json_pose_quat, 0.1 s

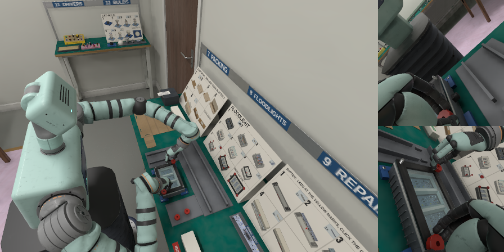R 381 -71 56, 0 -2 -100, 88 47 -1, 24, tips 13 20 104, 18 57 106, 3 57 105. L 477 83 58, 0 0 -100, 99 14 0, 14, tips 19 -28 103, 18 -52 104, 3 -57 105. Base. Camera 268 -573 920, 30 68 -67, 93 -38 4
{"right": {"position": [0.381, -0.071, 0.056], "rotation": [0.005, 0.514, 0.858, -0.008], "gripper": 0.024, "thumb": [0.013, 0.020, 0.104], "index": [0.018, 0.057, 0.106], "middle": [0.003, 0.057, 0.105]}, "left": {"position": [0.477, 0.083, 0.058], "rotation": [0.000, 0.657, 0.754, 0.001], "gripper": 0.014, "thumb": [0.019, -0.028, 0.103], "index": [0.018, -0.052, 0.104], "middle": [0.003, -0.057, 0.105]}, "base": [0.000, 0.000, 0.000]}

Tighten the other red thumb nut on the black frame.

{"right": {"position": [0.380, -0.071, 0.057], "rotation": [0.000, 0.300, 0.954, -0.005], "gripper": 0.015, "thumb": [0.014, 0.030, 0.102], "index": [0.018, 0.053, 0.104], "middle": [0.003, 0.055, 0.105]}, "left": {"position": [0.476, 0.082, 0.064], "rotation": [0.000, 0.658, 0.753, 0.002], "gripper": 0.019, "thumb": [0.015, -0.024, 0.103], "index": [0.018, -0.055, 0.104], "middle": [0.003, -0.060, 0.105]}}
